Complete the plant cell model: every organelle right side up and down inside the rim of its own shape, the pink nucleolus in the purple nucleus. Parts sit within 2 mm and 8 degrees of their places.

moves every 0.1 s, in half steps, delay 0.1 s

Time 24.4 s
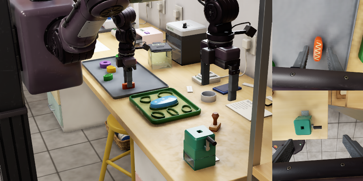C523 R549616517500600500543500410110e481542488 L482674675500600500529500404038e428569711

L499502501
hold
L497498500500500500471
hold
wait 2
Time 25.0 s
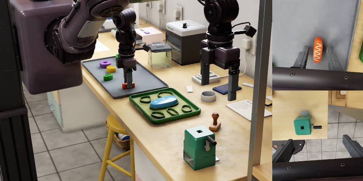C523 R549616517500600500543500410110e481542488 L482674675499600500529500404038e428569711

hold
hold
hold
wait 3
L499490501
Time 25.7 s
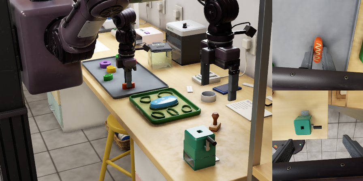C523 R549616517500600500543500410110e481542488 L482674675499600500529500404018e428569711

L500476500
L500458497499498499500
L503446494500494500500
L511452479500482500500
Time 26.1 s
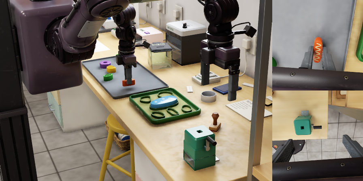C523 R549615517500600500543500410110e481542488 L483666674500600500531500405018e426566711

L523466463500470500500
L529484455500466500500
L529494452500464500500
L529498452500464500500e551500476
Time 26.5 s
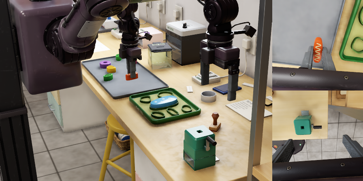C523 R549616517500600500543500410110e481542488 L489662665500600500554500416018e434565707

L529498455499464499500e548498473
L528498453499464499500
L528498453499462499500
L528498453500462500500
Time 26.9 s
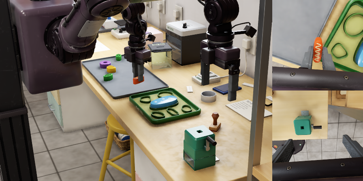C523 R549616517500600500543500410110e481542488 L496661654500600500576499435018e445565701

L528500453500464500500
L529500455499464499500
L529498455499464499500e539506465
L529498455500464500500e541488452
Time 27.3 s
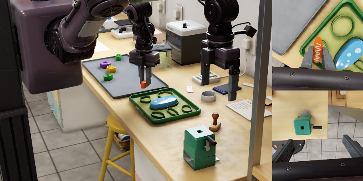C523 R549616517500600500543500410110e481542488 L503662644500600499591499459018e454567694

L528498453500464500500e539488451
L529498455500464500500
L529498455499464499500
L528498456500464497500
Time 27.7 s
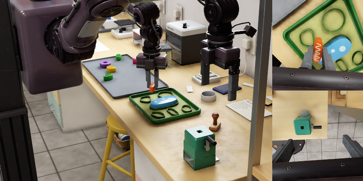C523 R549616517500600500543500410110e480542488 L509661635500600500598500482018e462567684

L528498456501464499500e532500449
L529498455500462500500e530492443
L529498452499462499500e527498446
L528498453499464499500e527512449
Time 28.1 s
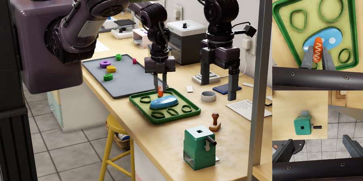C523 R549616517500600500543500410110e480542488 L516661624500600500599500511018e468566673

L528500453500464500500e525508445
L526504455500464500500e523502439
L526508457499466499500
L520524468499476499500
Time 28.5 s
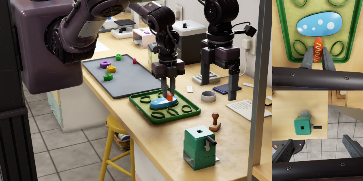C523 R549616517500600500543500410110e480542488 L524663613500600500591500541018e473568662

L509540483500486500500
L503536494
L497522500
L496508501
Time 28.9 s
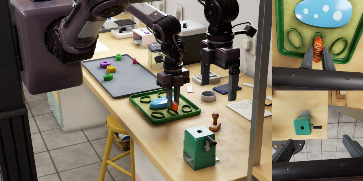C523 R549616517500600500543500410110e480542488 L525670610500600500588500547018e475573658

L496502501
hold
hold
hold
L496500501500498500500
